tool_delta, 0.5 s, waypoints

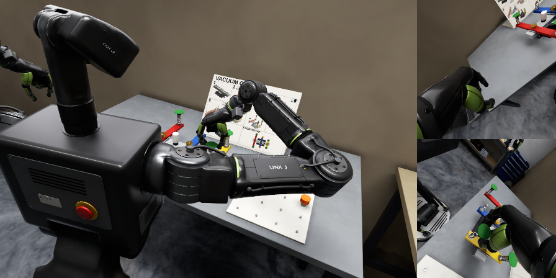R 40 469 719, 0 100 0, -95 0 32, 36, tips 15 20 124, 24 71 125, 6 72 125, -10 41 62, -21 39 56. L -567 395 861, 0 100 0, -56 0 -83, 20, tips 15 -22 124, 15 -71 125, 7 -44 74, -10 -40 66, -21 -39 60. Base. Camera 660, 3 53 85, 100 -6 0

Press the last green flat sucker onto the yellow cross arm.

R500500510500500500486t501505500i500497500m500498500r500499501l500500501 L500500500500500500501t499500500i500500500m500500499r500500500l500500500 B500500500
